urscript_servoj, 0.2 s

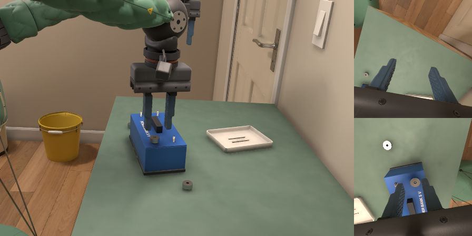R joints -20 128 21 116 121 -72 112, 642 -417 115, 0 0 -100, -98 -22 1, 32. L joints 112 30 -89 100 -69 98 -7, 716 19 203, -1 0 -100, 98 20 -1, 60. Torso joints 454. Camera 598 -1126 416, 11 92 -38, 99 -9 7
servoj([-0.3504, 2.2277, 0.3641, 2.0267, 2.1056, -1.2625, 1.9599]) # right
rq_move(182) # right
servoj([1.9521, 0.5214, -1.5574, 1.7523, -1.2089, 1.7059, -0.1145]) # left
rq_move(116) # left
set_torso([0.454])

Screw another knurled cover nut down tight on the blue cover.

servoj([-0.3709, 2.2069, 0.3907, 2.0044, 2.0908, -1.2886, 1.7876]) # right
